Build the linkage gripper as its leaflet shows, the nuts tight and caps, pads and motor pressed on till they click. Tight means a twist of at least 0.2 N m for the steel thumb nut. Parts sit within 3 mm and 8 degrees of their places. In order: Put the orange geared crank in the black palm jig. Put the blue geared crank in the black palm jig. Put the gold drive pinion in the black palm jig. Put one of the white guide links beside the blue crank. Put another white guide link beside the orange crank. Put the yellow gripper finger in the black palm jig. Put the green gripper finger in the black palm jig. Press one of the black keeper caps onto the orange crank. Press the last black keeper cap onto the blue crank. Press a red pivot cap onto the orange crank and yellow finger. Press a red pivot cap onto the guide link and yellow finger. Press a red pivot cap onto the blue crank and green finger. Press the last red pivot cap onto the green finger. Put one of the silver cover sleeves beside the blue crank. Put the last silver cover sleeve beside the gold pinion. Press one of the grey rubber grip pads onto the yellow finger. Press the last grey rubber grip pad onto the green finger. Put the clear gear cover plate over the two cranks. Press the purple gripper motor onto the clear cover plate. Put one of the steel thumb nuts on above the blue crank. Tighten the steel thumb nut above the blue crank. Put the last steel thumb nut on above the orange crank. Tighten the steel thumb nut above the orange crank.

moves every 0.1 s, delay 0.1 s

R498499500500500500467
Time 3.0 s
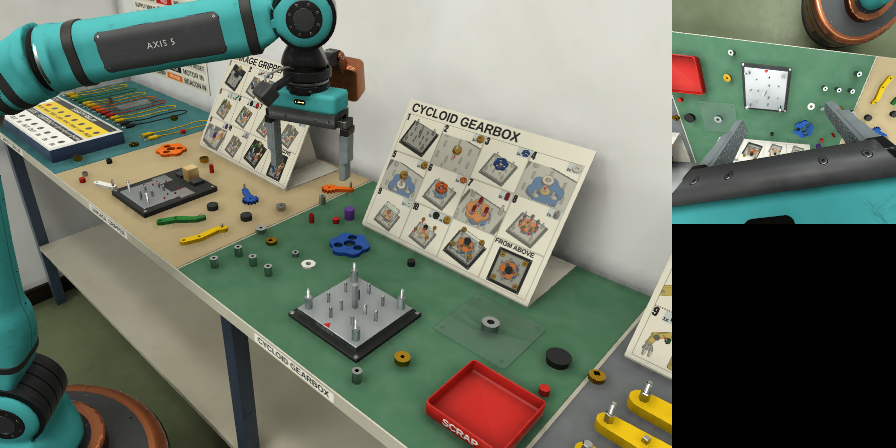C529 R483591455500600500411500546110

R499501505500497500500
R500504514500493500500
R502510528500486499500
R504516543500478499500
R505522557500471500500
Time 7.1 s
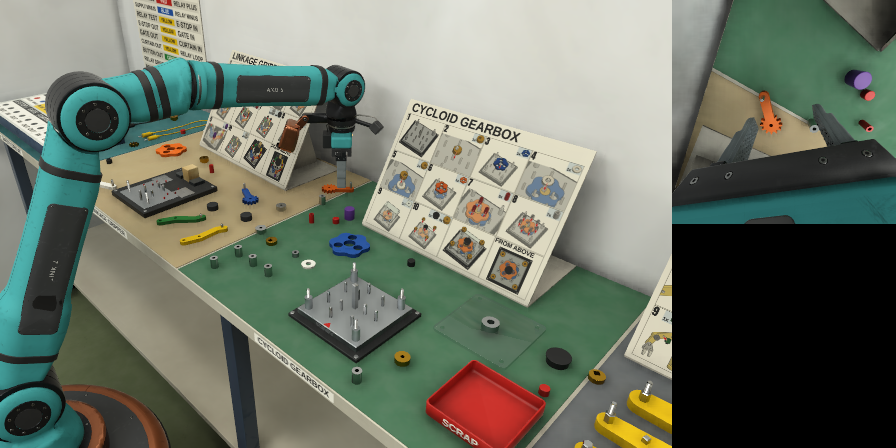C529 R498649570500600500497500400077

R498512499500506499500
R498519499500506500500
R498521499500504500500
R499519499
R499514499
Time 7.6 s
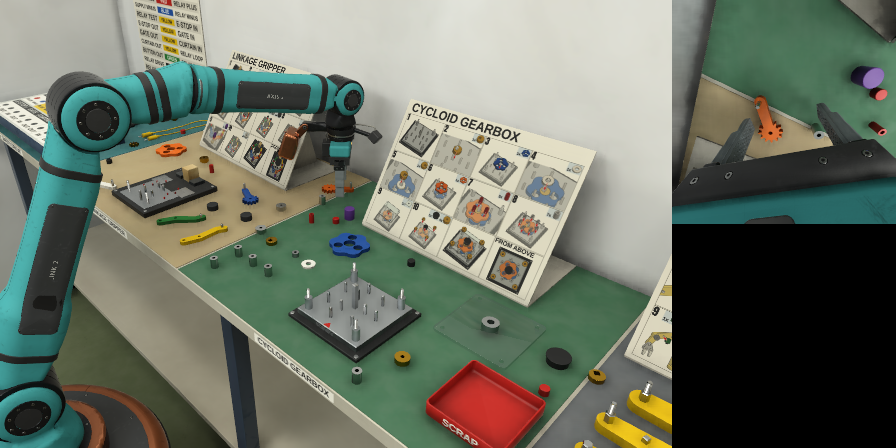C529 R498657569500600500491500400088

R499508500
R499505500
hold
hold
hold
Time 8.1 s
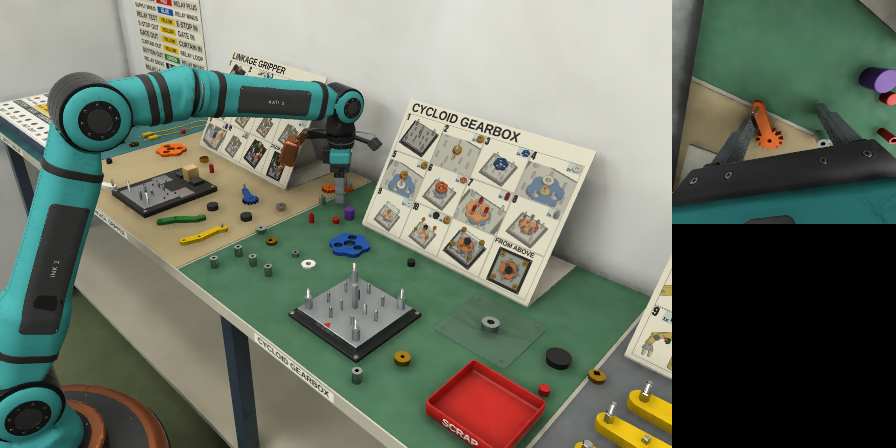C529 R498659569500600500491500400088

hold
R498498499500500500460
R498498499500500500460
R499498499500500500460
R499498500500500500460
R499498500500500500460
hold
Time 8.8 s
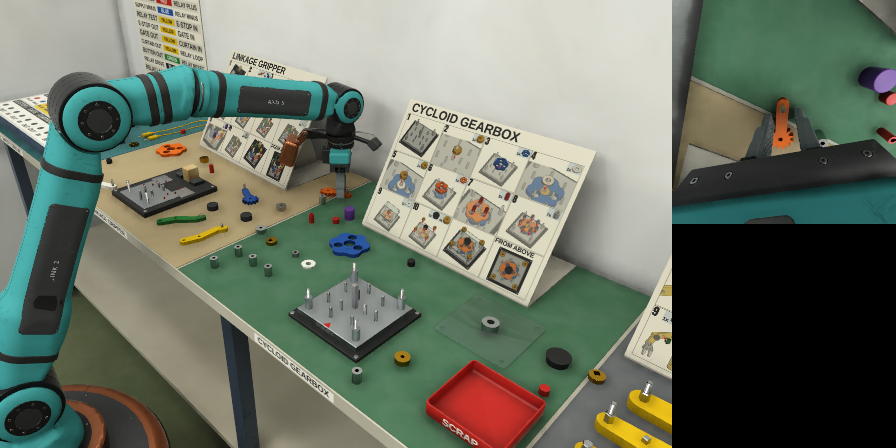C529 R498659569500600500491500400015

hold
hold
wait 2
R499494499
R499487499
R499479499
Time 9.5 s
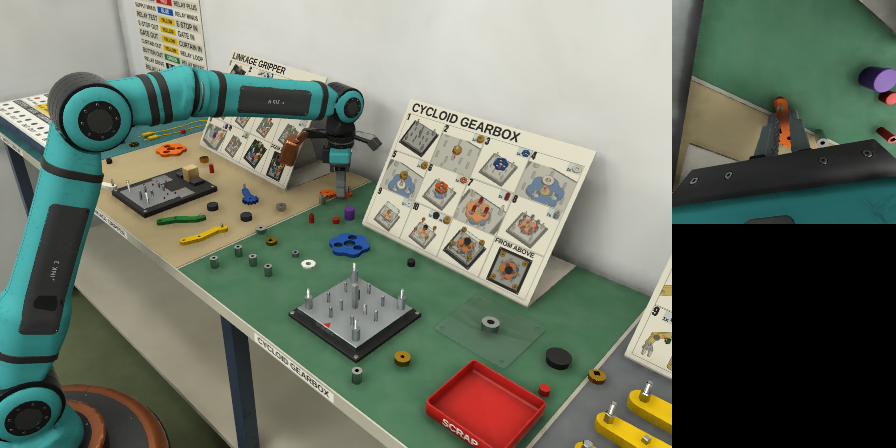C529 R498658569500600500491500400015

R499476500
R499477500
R499482500
R498488499
R498493499
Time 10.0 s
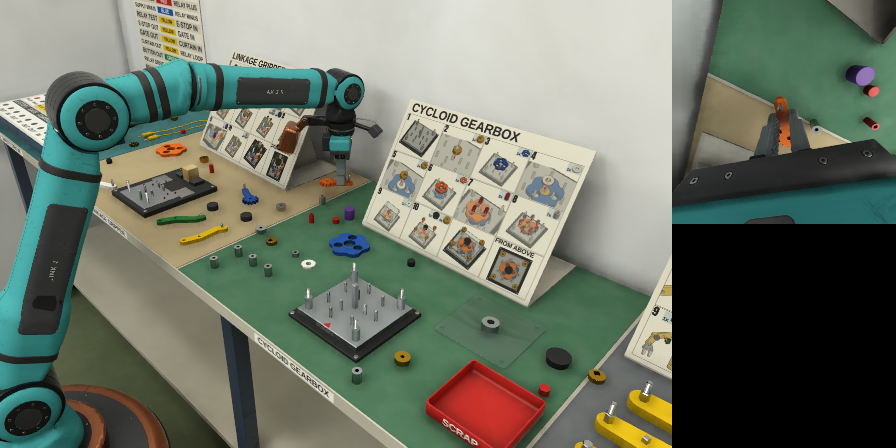C529 R498651569500600500491500400015

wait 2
R499498500
hold
R499497500
R496490499
R490482499
R474476498
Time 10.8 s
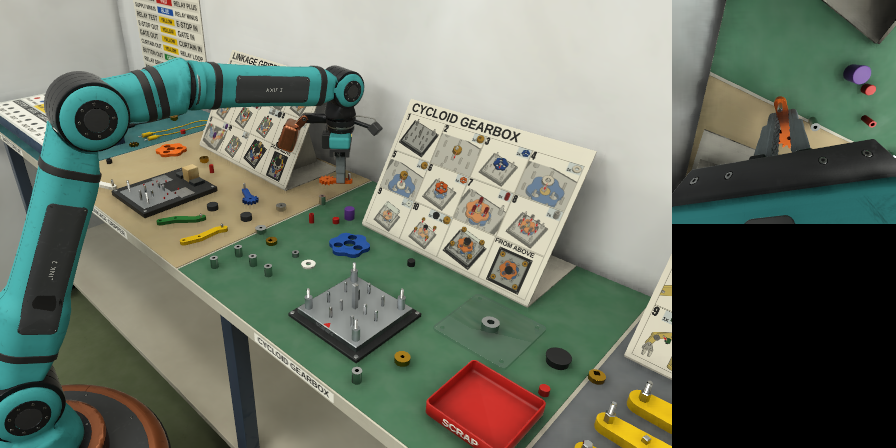C529 R497649569500600500491500400015

R457476497
R439482496
R427488495
R420494494
R417497494
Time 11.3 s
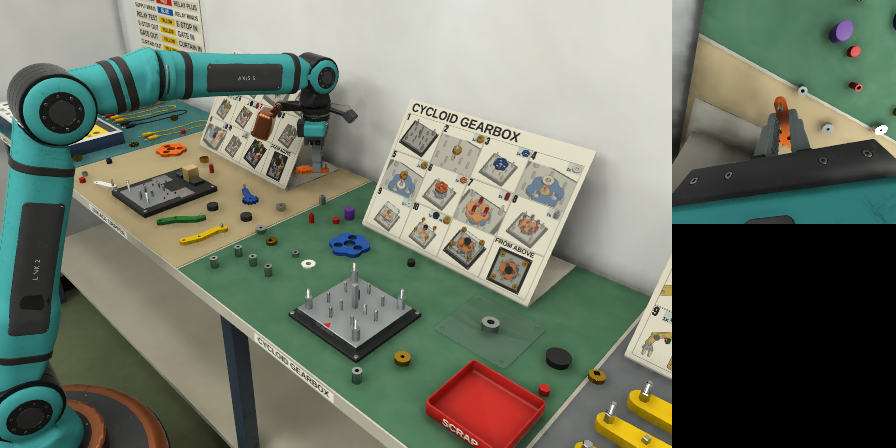C529 R477642568501600500491500400015

R417498494
R417499493
R417499493
R417499494
R418499494
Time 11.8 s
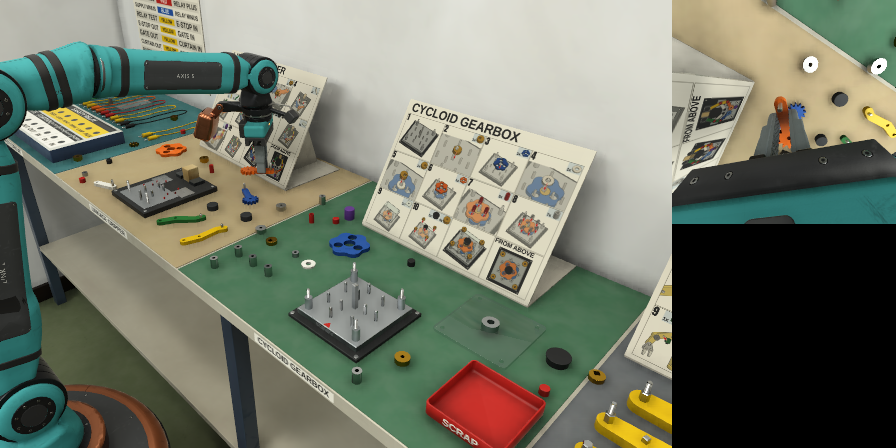C529 R443641566501600499491500400015

R419499494
R423499494
R427498495
R434499496
R441499496
